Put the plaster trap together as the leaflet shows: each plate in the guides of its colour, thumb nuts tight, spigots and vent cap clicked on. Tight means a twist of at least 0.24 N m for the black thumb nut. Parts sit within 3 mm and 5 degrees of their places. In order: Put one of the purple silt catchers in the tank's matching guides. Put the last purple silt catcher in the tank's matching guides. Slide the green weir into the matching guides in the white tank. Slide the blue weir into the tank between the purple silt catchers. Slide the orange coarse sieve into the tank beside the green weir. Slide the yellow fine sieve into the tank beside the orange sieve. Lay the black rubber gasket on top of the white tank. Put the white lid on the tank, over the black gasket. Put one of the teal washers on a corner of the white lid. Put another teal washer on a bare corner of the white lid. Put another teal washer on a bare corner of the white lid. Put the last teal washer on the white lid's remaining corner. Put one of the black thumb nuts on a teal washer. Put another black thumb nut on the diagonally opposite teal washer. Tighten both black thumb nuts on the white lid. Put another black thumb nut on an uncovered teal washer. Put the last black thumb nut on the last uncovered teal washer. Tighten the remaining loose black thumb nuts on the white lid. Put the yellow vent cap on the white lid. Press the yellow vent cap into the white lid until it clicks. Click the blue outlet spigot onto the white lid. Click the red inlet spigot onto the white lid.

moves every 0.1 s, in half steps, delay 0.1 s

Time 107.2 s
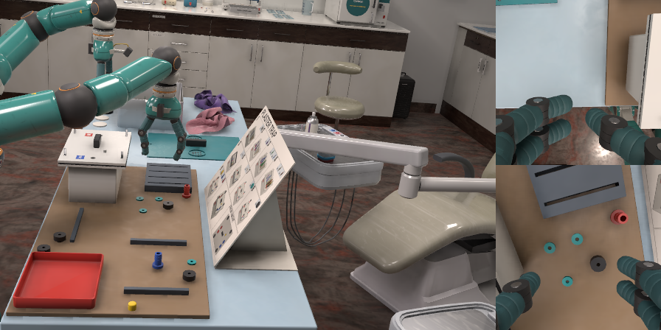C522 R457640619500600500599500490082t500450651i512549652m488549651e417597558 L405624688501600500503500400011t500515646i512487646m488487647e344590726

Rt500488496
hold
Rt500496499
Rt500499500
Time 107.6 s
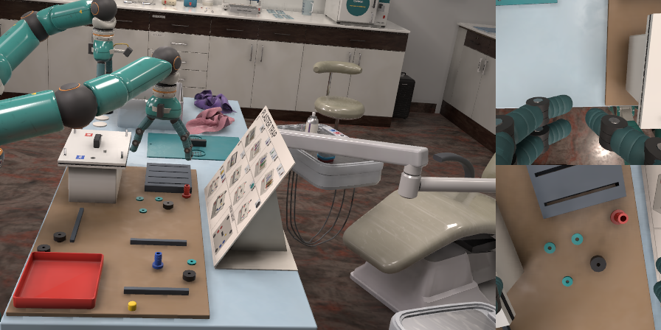C522 R457640619500600500599500490126t500425646i512573647m488573647e417597558 L405624688501600500503500400011t500515646i512487646m488487647e344590726

R500494496500506500500t500510500i500492500m500491500
R497480490500516500500t500513500i500488500m500488500
R493480482500528500500i500489500m500488500
R489494475500540500500t500509499i500489499m500489499
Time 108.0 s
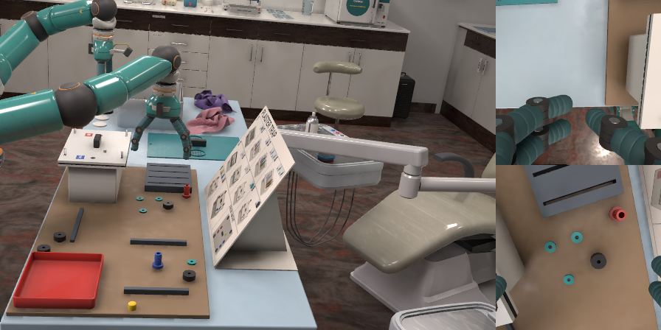C522 R457638618500600500599500484116t500432646i512566647m488566647e417596557 L405624688501600500503500400011t500515646i512487646m488487647e344590726

R488506469500548502500t500507500i500489500m500489500e509496454
R486508469502550502500t500507500i500489500m500488500e509494452
R486508469500550500500t500506500i500488500m500487499
R486508469500550500500t500507500i500488497m500488495
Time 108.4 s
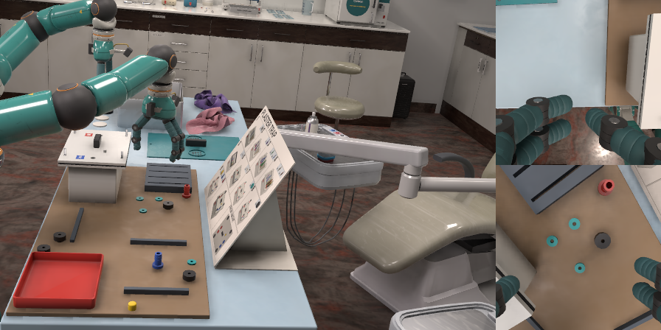C522 R454639611500600500586500449091t500443646i512551647m488551647e419595546 L405624688501600500503500400011t500515646i512487646m488487647e344590726

R486514471500550500500t500507500i500488492m500488490
R486518469500550502500t500508500i500487486m500487486
R488528471500548502500t500509497i500489487m500489489
R489538475500542500500t500510493i500490491m500490493
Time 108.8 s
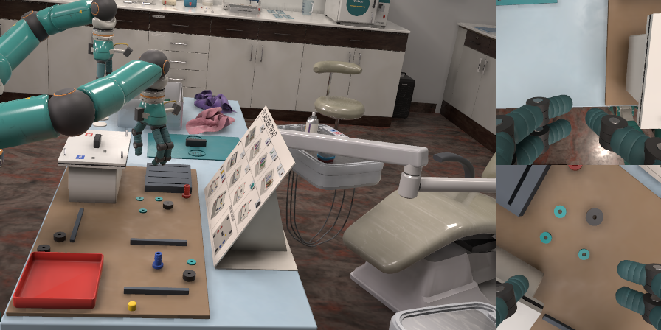C522 R451642605500600500561500421065t500451646i512535637m488533635e420596537 L405624688501600500503500400011t500515646i512487646m488487647e344590726

R491548481500530500500t500510490i500490496m500490497
R495554490500518502500t500512487i500491499m500494499
R498556494500508502500t500511490i500495500m500495500
R498556498500502500500t500509494i500495500m500495500
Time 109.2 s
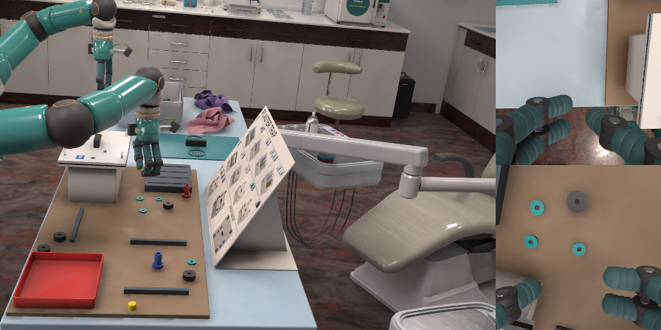C522 R450652601500600500544500410040t500466634i512524631m488524631e422601532 L405624688501600500503500400011t500515646i512487646m488487647e344590726

R500556500t500506498m500496500
R500556502t500505500
R500554500t500506500
R498552500t500504499
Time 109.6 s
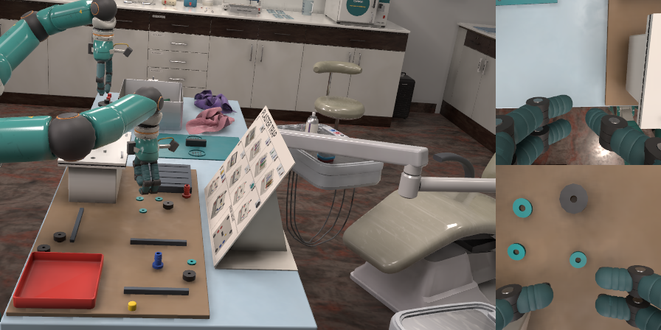C522 R450663601500600500544500410029t500473630i512520631m488520630e422606532 L405624688501600500503500400011t500515646i512487646m488487647e344590726

R500538500t500505498i500498499m500498499
R500518500t500500499i500499500m500499500
Rt500503499i500497499m500497499
Rt500501501i500501500m500501500
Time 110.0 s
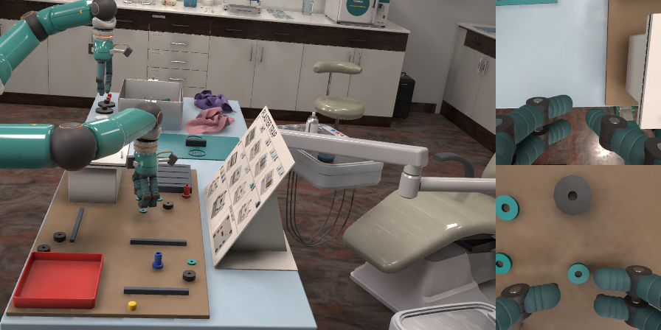C522 R449671601500600500544500410023t500478628i512519630m488519630e423610532 L405624688501600500503500400011t500515646i512487646m488487647e344590726

Ri500501500
R500506500m500502501
R502518500
R502526500
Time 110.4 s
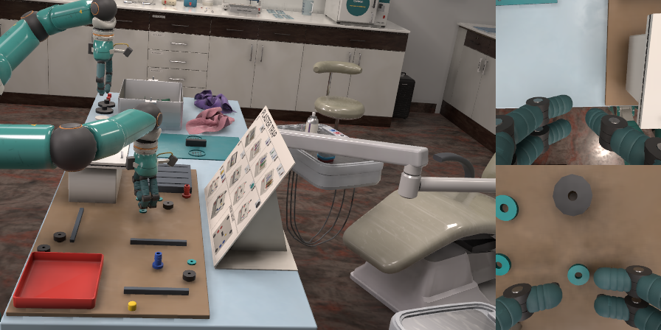C522 R449672601500600500544500410023t500479629i512519630m488519630e423611531 L405624688501600500503500400011t500515646i512487646m488487647e344590726

R500528498
R498522498t500505500i500496500m500495500
R500510500
R500502502t500505500i500495500m500495500
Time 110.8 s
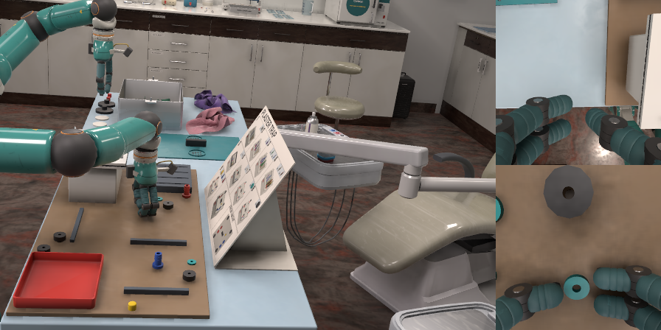C522 R450677601500600500544500410019t500481629i512518630m488518631e423613531 L405624688501600500503500400011t500515646i512487646m488487647e344590726

Rt500503500i500495500m500495500
Rt500503500i500495500m500495500
Rt500499500i500498500m500495500
R500500500t500498500i500501500m500495500
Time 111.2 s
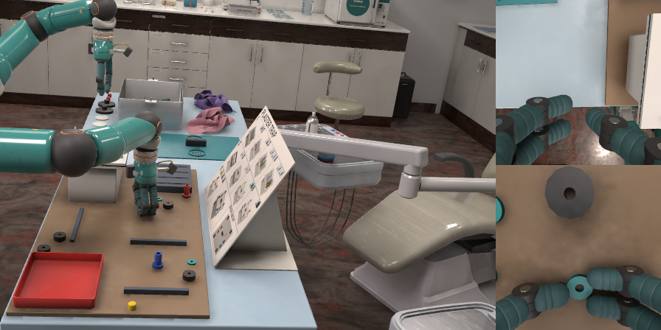C522 R450677601500600500544500410011t500485630i512514631m488512631e423613532 L405624688501600500503500400011t500515646i512487646m488487647e344590726

Rm500495500
R500498500t500501499i500499499m500499499
R500496500t500505498i500496499m500498499
hold
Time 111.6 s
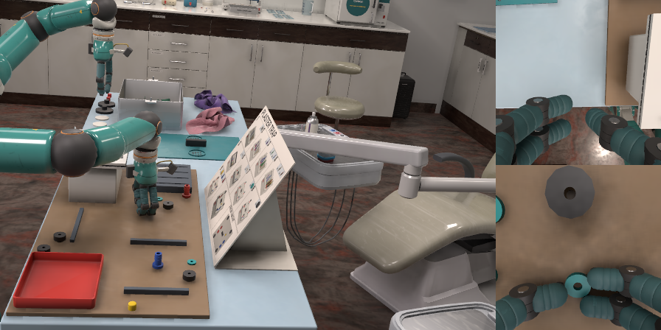C522 R450677601500600500544500410010t500484629i512514630m488508630e423613531 L405624688501600500503500400011t500515646i512487646m488487647e344590726

R500496500t500505498i500495499m500498499
R500494500i500494497
R500490500t500503499
R500486500i500494497
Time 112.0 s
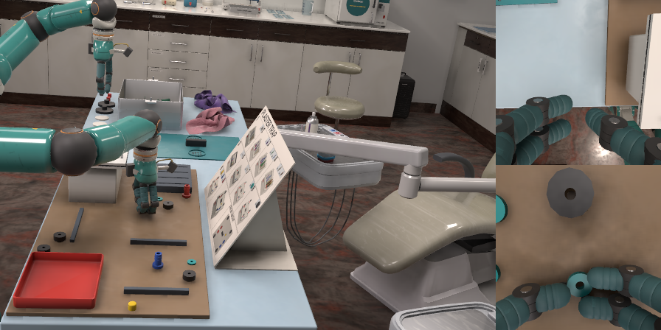C522 R450676601500600500544500410008t500485629i512515631m488507629e423613531 L405624688501600500503500400011t500515646i512487646m488487647e344590726

R500480500t500504498i500493497
R500466500t500505497m500499499
R502448500t500504498i500494497m500500501
R502428500
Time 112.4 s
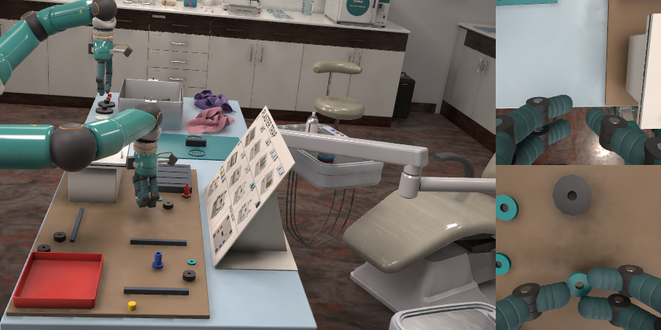C522 R450668601500600500544500410008t500485629i512514632m488507629e423609531 L405624688501600500503500400011t500515646i512487646m488487647e344590726

R500408500t500505497i500493496m500499500e492446504
R492394506i500492496
R475394517
R454414529t500506497m500498499
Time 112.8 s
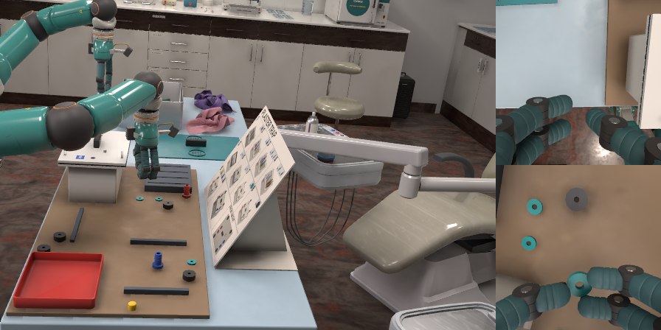C522 R448650602500600501544500410008t500485629i512514631m488507630e421600532 L405624688501600500503500400011t500515646i512487646m488487647e344590726

R434442542
R429468544
R442488537
R463498524
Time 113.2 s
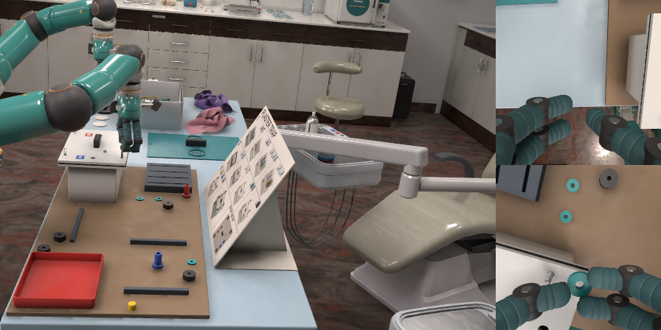C522 R434638611500600500544500410007t500486630i512515632m488506629e419592539 L405624688501600500503500400011t500515646i512487646m488487647e344590726

R483502509
hold
Ri500491495m500499500
R502500500
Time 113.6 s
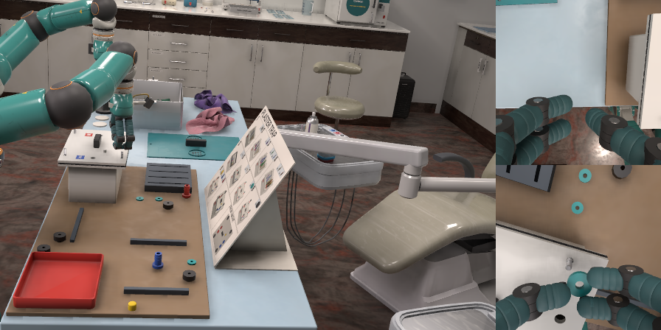C522 R431639612500600500544500410007t500486630i512515632m488506629e419592540 L405624688501600500503500400011t500515646i512487646m488487647e344590726

R502504504500500498500
R503512514498500496500
R503516516498500496500
R501514512500500496500
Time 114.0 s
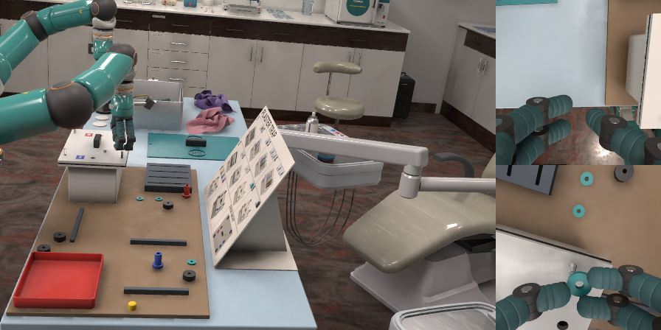C522 R432640614502600499544499410007t500486630i512514631m488506630e419592541 L405624688501600500503500400011t500515646i512487646m488487647e344590726

R500514506
R500516502
R500520500
R500524500
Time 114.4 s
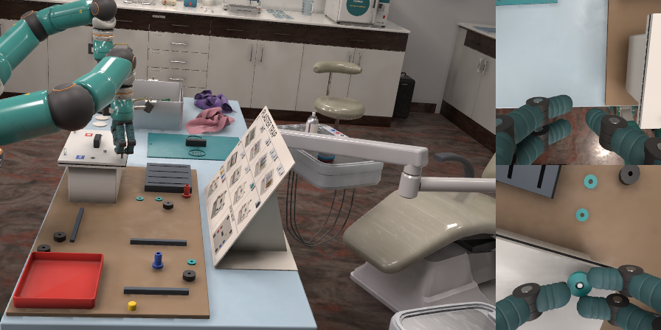C522 R432643615503600500544498410007t500486630i512514631m488506630e419593542 L405624688501600500503500400011t500515646i512487646m488487647e344590726

R500520500
hold
hold
Rm500500501
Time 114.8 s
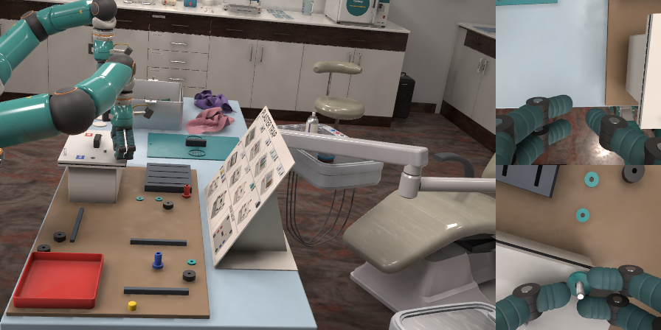C522 R432647615503600500544498410007t500486630i512514631m488506630e420595542 L405624688501600500503500400011t500515646i512487646m488487647e344590726

hold
Rt500503498i500495497m500501500
Rt500499500i500499500m500500499
Rt500498500i500502500m500502500
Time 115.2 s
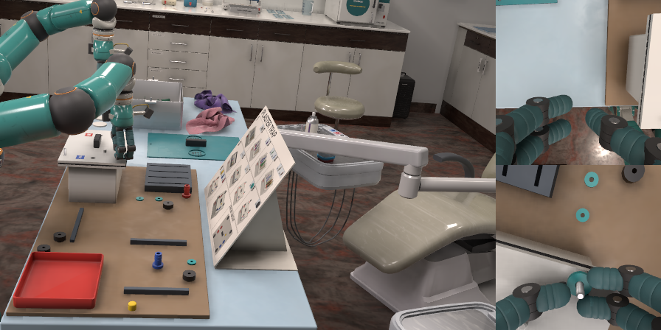C522 R432647615503600500544498410007t500485630i512515631m488506630e420595542 L405624688501600500503500400011t500515646i512487646m488487647e344590726

Rt500497500i500503500m500503500
Rt500496500i500505500m500505500
Ri500503500m500510500
hold
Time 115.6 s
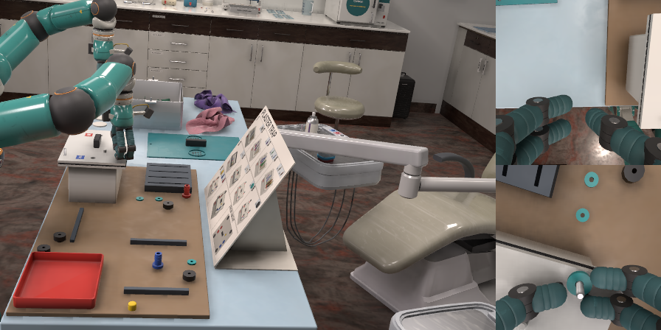C522 R432647615503600500544498410016t500482630i512518632m488511630e420595542 L405624688501600500503500400011t500515646i512487646m488487647e344590726

Ri500500499
Ri500499499m500503501
hold
R500486500
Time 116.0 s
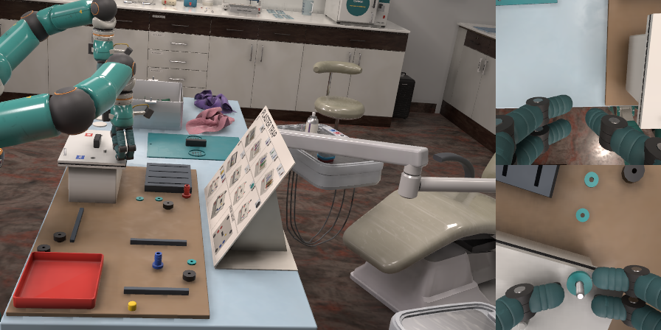C522 R432647615503600500544498410019t500481630i512518631m488517630e420595542 L405624688501600500503500400011t500515646i512487646m488487647e344590726

R500462500
R511456485500518500500
R530470458502550500500
R550498433502580500500e501492444
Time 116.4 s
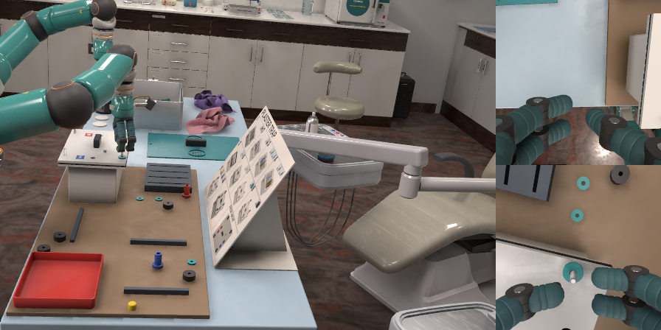C522 R435639611503600500528499404019t500481630i512518631m488517631e419592539 L405624689501600500503500400011t500515646i512487646m488487647e344590726

R563524415502598502500e502502430
R567542408502608502500m500501500e500512426
R569548406502612500500e498516430
R569546408502612500500i500501500
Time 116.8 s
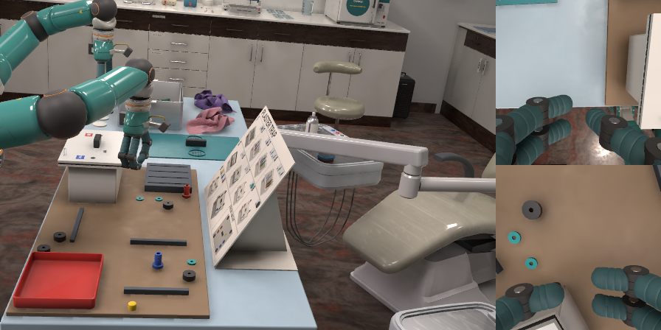C522 R447645595502600500463500407020t500481630i512518631m488518631e419593528 L405624688501600500503500400011t500515646i512487646m488487647e344590726

R571546406502612500500
R569548406502610500500
R569546408502610500500
R569546406500612502500t500499500i500501500m500501500
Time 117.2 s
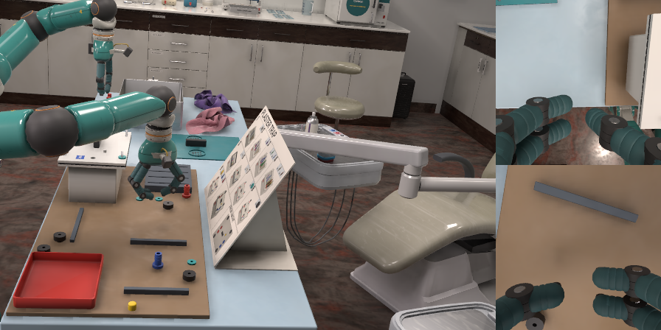C522 R462655575501600500406501465020t500481630i512518631m488518631e418597515 L405624688501600500503500400011t500515646i512487646m488487647e344590726

R569546406500612502500
R569546408500610500500
R567544410500606500500e500518492
R559538421500594500500
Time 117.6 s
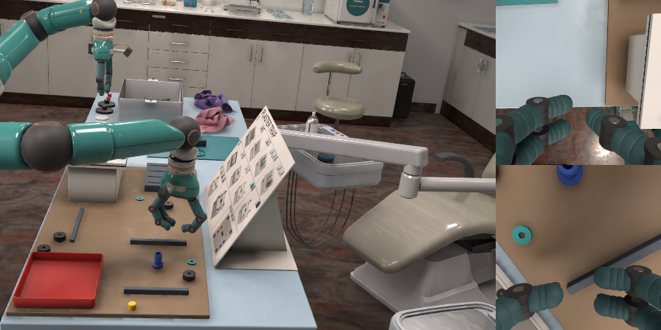C522 R479667552500600500416499554022t500480630i512519631m488519631e418604509 L405624688501600500503500400011t500515646i512487646m488487647e344590726

R545528440498572498500
R528520462498546500500
hold
R502502498
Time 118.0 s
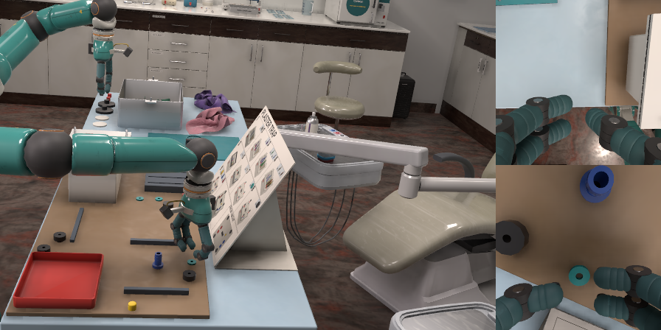C522 R485671543499600500442499581022t500480630i512519631m488519631e419607510 L405624688501600500503500400011t500515646i512487646m488487647e344590726

R500500502500500498500
hold
hold
R500512502
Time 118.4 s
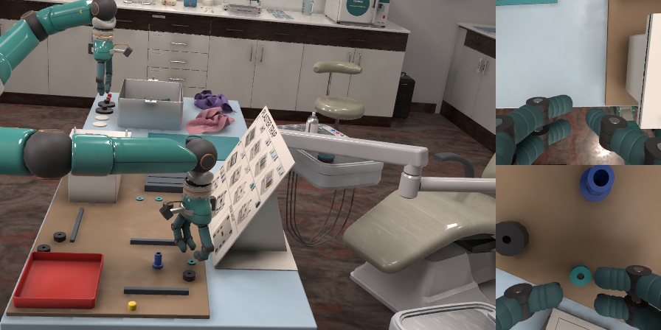C522 R485671543500600500442500581022t500480630i512519631m488519631e419606510 L405624688501600500503500400011t500515646i512487646m488487647e344590726

R500524504
R500532504
R500528502t500505500i500496500m500495500
R500518502i500495500
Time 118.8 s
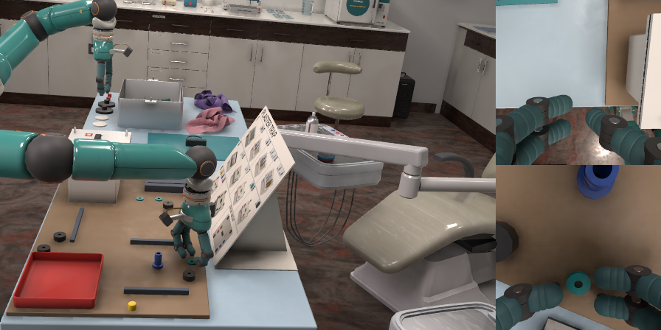C522 R485677544500600500442500581021t500481630i512519631m488518631e419609510 L405624688501600500503500400011t500515646i512487646m488487647e344590726

Rt500505500i500495500m500495500
Rt500503500i500495500m500495500
Rt500503500i500495500m500495500
R502500498i500495500m500495500
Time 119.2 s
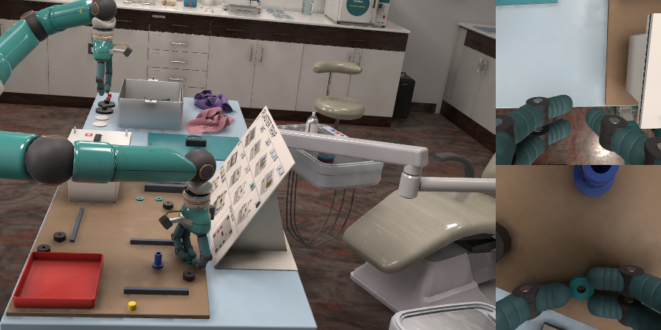C522 R485677544500600500442500581010t500485630i512514631m488513631e419609511 L405624688501600500503500400011t500515646i512487646m488487647e344590726

Rt500499499i500499499m500499499
R500500498t500502498i500497498m500497498
R500498498t500506495i500495496m500495496
R500496498t500507496i500495497m500495497
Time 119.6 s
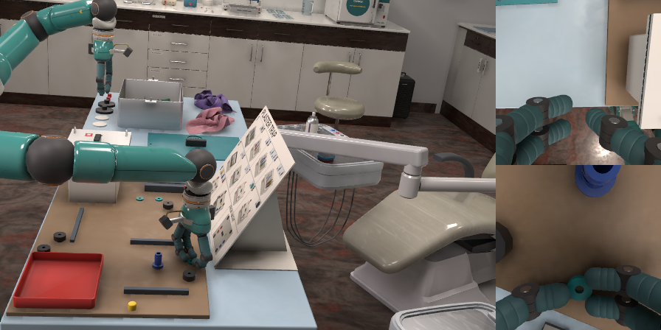C522 R485677544500600500442500581010t500485629i512513631m488512631e419609510 L405624688501600500503500400011t500515646i512487646m488487647e344590726

R500494500t500508496i500494497m500494497
R500488500
R500482502
R500474502t500507496
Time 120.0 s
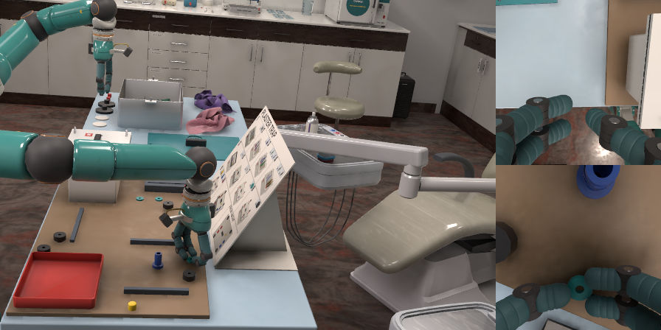C522 R485675544500600500442500581009t500486629i512513631m488512631e419609510 L405624688501600500503500400011t500515646i512487646m488487647e344590726

R496468506
R471466522500498500500
R445464545500496500500
R424464562500496500500
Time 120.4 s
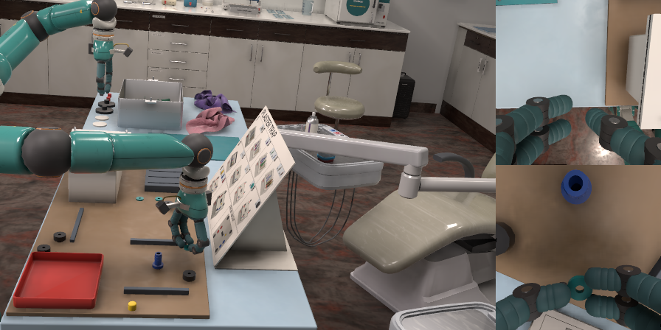C522 R479667549500600500440500580009t500486629i512513631m488512631e417603507 L405624688501600500503500400011t500515646i512487646m488487647e344590726

R414464571500496502500
R408464573500494502500
R408464573500494502500
R410464573500496502500
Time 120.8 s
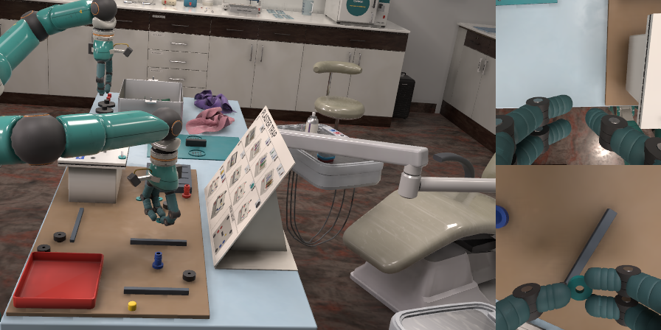C522 R463661562501600500438501578009t500486629i512513631m488512631e415598505 L405624688501600500503500400011t500515646i512487646m488487647e344590726

R410464573502496502500e495466518
R408464575502494502500
R410464573500494502500
R410464573500494502500
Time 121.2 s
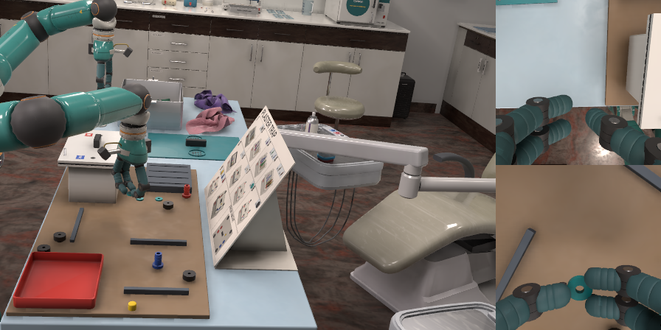C522 R443653578500600500435500576009t500486629i512513631m488512631e414591509 L405624688501600500503500400011t500515646i512487646m488487647e345590726

R410466573500494502500
R410464573
R410464573500496500500
R410464575502494500500
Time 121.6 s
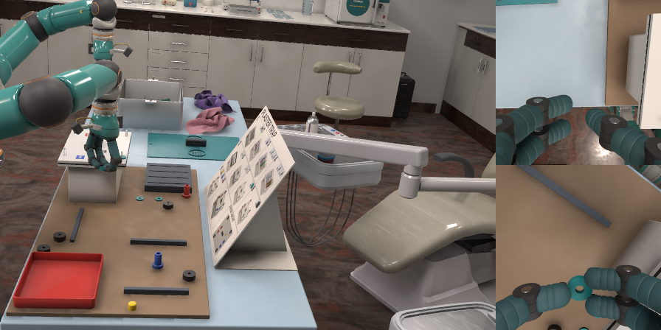C522 R421644596501600499432501573009t500486629i512513631m488512631e414583522 L405624688501600500503500400011t500515646i512487646m488487647e344590726

R410464573502494502500
R414464571500496502500
R420470566500496502500e484468571
R441492549500496500500e487478551
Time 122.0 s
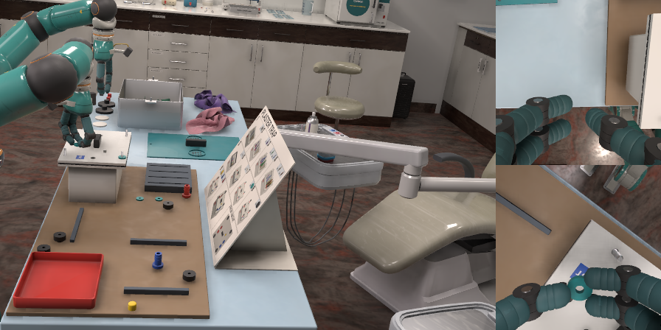C522 R405637610500600499430501571009t500486629i512512631m488512631e413577534 L405624688501600500503500400011t500515646i512487646m488487647e344590726

R462512528
R483514511
R496506504502500502500
R502500500
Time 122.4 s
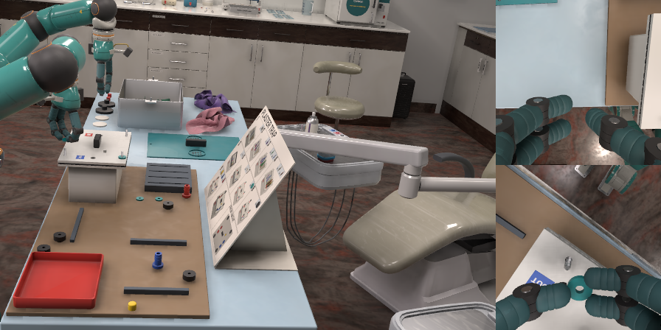C522 R397639615500600499429501570009t500486629i512512631m488512631e411575542 L405624688501600500503500400011t500515646i512487646m488487647e344590726

hold
hold
hold
R499508490
R497514482500500498500t500507497m500493496
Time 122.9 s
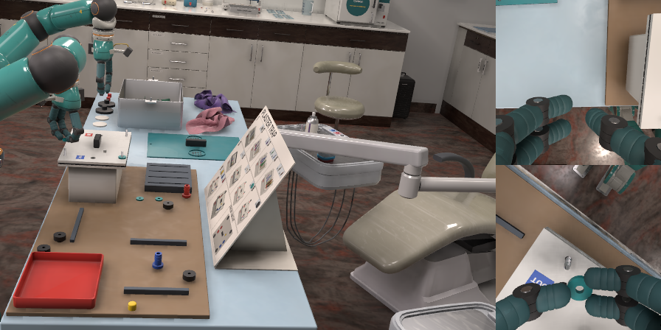C522 R398639615500600500429500570009t500486629i512512631m488512631e412575541 L405624688501600500503500400011t500515646i512487646m488487647e344590726

R497516480
R497516486
R498516494
R500516498
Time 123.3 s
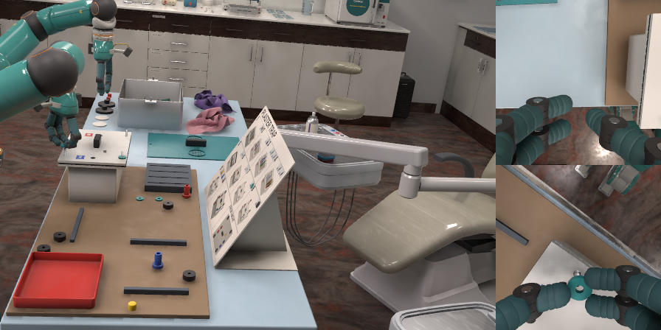C522 R397642612501600500429500570009t500486630i512512631m488512631e412576539 L405624688501600500503500400011t500515646i512487646m488487647e344590726

R500522500
R500532500
R500530500
Ri500496499m500497500
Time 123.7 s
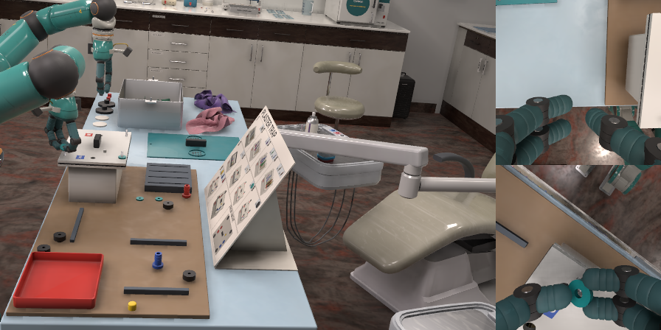C522 R397645611501600500429501570003t500488627i512509629m488508628e413577539 L405624688501600500503500400011t500515646i512487646m488487647e344590726

Rt500505498
Ri500497500m500498501
Rt500506497
R500500502i500497499m500497499
